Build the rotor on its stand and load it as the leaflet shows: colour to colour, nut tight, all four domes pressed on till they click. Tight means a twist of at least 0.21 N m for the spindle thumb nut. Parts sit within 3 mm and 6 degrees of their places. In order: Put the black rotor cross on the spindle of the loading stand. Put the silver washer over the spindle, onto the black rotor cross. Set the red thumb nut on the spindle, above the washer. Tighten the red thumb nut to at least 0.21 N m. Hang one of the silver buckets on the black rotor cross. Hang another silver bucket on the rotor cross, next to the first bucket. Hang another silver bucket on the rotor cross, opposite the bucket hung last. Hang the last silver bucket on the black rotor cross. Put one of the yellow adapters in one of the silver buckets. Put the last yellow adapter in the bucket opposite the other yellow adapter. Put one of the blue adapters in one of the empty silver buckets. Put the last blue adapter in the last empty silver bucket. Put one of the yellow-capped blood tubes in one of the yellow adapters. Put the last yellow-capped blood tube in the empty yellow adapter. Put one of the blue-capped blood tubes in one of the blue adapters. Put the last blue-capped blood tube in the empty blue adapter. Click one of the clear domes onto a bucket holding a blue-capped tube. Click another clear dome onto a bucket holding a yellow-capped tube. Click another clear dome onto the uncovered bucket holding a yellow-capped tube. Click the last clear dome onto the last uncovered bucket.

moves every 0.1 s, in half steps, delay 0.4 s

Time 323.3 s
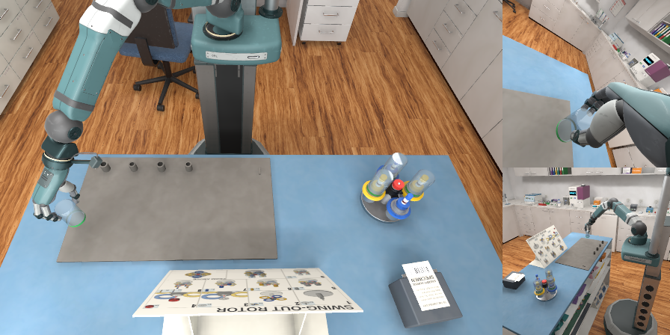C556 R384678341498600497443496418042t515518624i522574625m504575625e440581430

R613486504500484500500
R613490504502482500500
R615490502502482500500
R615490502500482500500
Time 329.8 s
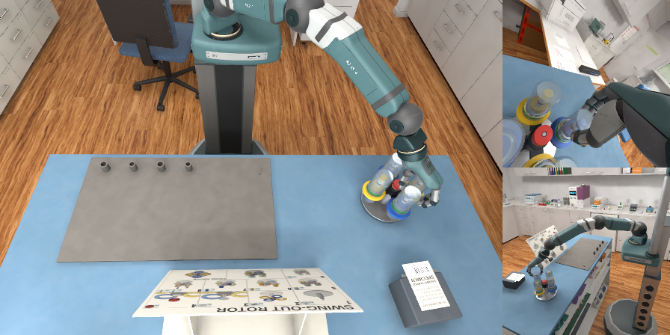C556 R617670348502600496567495426042t515518624i521574625m504575625e538593433

hold
R500500500
hold
hold
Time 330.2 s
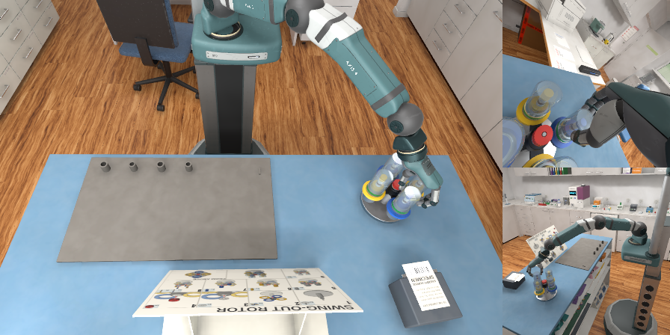C556 R617671348502600496567495426042t515518624i521574625m504575625e538593433

hold
R500498498
hold
hold
hold
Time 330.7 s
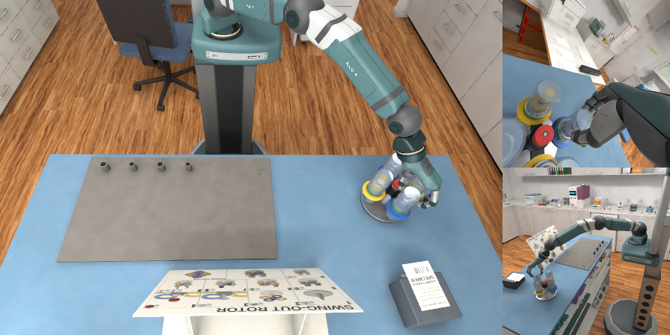C556 R617671348502600496567495426042t515518624i521574625m504575625e538594433

Rt500516497i500491498m501494498
Rt500505500i500497500m500498500
Rt500499500i500501500m500501500
Rt500497500i500503500m500503500
